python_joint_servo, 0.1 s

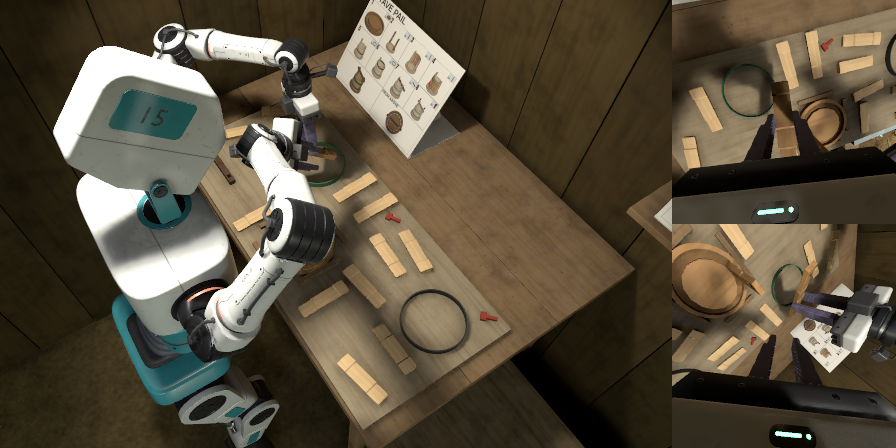R joints 150 12 -112 117 -79 52 -30, 422 49 281, 59 24 -77, 52 61 60, 30. L joints 106 43 -91 96 -72 89 47, 476 160 184, 2 -20 -98, -12 -97 20, 32. Torso joints 380. Base. Camera 2 -705 1299, 30 47 -83, 84 -54 0
right.servo_j([2.626, 0.207, -1.963, 2.045, -1.381, 0.899, -0.517])
right.gripper.move(0.030)
left.servo_j([1.841, 0.754, -1.581, 1.678, -1.249, 1.548, 0.828])
left.gripper.move(0.032)
torso.move(0.380)
base.move(0.000, 0.000, 0.000)

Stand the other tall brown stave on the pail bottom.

right.servo_j([2.641, 0.234, -1.980, 2.111, -1.543, 0.877, -0.263])
left.servo_j([1.873, 0.609, -1.601, 1.529, -1.254, 1.585, 0.982])
left.gripper.move(0.001)
torso.move(0.379)
